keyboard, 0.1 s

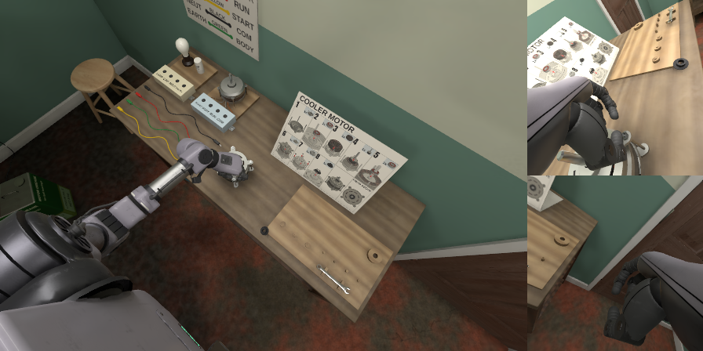R 384 753 -245, 0 100 0, 75 1 66, 8, tips 15 30 109, 22 63 110, 5 43 74, -11 40 66, -27 38 59. L -106 856 325, 8 100 0, -100 8 3, 8, tips 16 -30 109, 22 -62 109, 5 -44 74, -11 -40 66, -27 -38 59. Base. Head 40 69. Camera 949, 0 93 36, 100 0 0

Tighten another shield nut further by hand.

-
